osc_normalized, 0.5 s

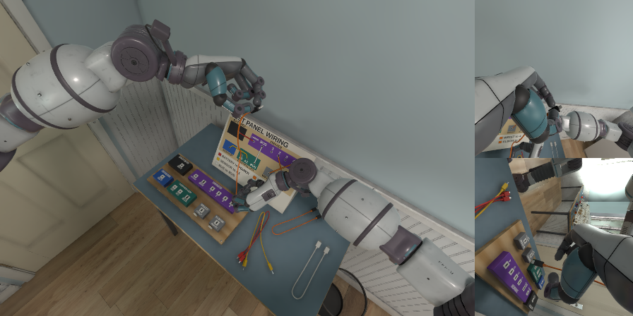R 614 -84 203, 41 68 -61, -88 47 -8, 17, tips 24 32 133, 26 84 135, 9 54 93. L 610 -104 598, -39 -75 -53, -88 47 0, 1, tips 26 -42 134, 27 -71 137, 9 -56 78. Base. Camera 233 -125 910, 60 9 -80, 18 -98 3

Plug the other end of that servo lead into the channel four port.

[0.000, 0.000, 0.000, 0.000, 0.000, 0.000, 0.71, 0.000, 0.000, 0.000, 0.000, 0.000, 0.000, 0.000, 0.000, 0.000, 0.000, 0.000, 0.000, 0.000, 0.000, 0.000, 1.00, 0.000, 0.000, 0.000, 0.000, 0.000, 0.000, 0.000, 0.000, 0.000, 0.000, 0.000, 0.000]
